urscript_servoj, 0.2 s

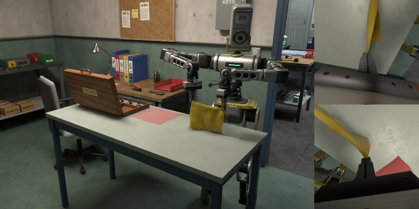R joints 108 47 -108 113 100 -81 17, 404 -180 182, 0 0 -100, 72 -69 0, 2. L joints 89 19 -87 91 89 -93 -27, 443 30 171, 0 0 -100, -98 17 0, 2. Torso joints 467. Base. Camera 1953 413 680, -84 -45 -30, -47 88 -1
servoj([1.8844, 0.8145, -1.8828, 1.9691, 1.7368, -1.4184, 0.3031]) # right
rq_move(250) # right
servoj([1.5523, 0.3267, -1.5177, 1.5934, 1.5577, -1.6181, -0.4787]) # left
rq_move(250) # left
set_torso([0.467])
set_base([0.000, 0.000, 0.0000])

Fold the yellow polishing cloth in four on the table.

servoj([1.8504, 0.7978, -1.8914, 1.9087, 1.7119, -1.4001, 0.2637]) # right
rq_move(252) # right
servoj([1.5324, 0.2977, -1.5291, 1.5101, 1.5320, -1.5989, -0.5328]) # left
rq_move(255) # left
set_base([0.000, 0.000, -0.0002])
